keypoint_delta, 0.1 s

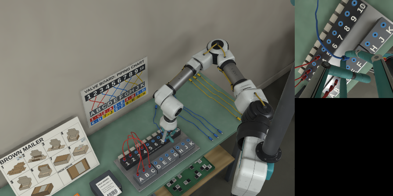R 61 1423 1011, -10 99 13, 68 16 -71, 38, tips 0 54 154, 11 3 200, -11 4 200. Base. Camera 1565, -1 74 67, 100 2 0

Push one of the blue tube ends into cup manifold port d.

R504513421471477525447492551t500500500i491498497m508500498 B500500500
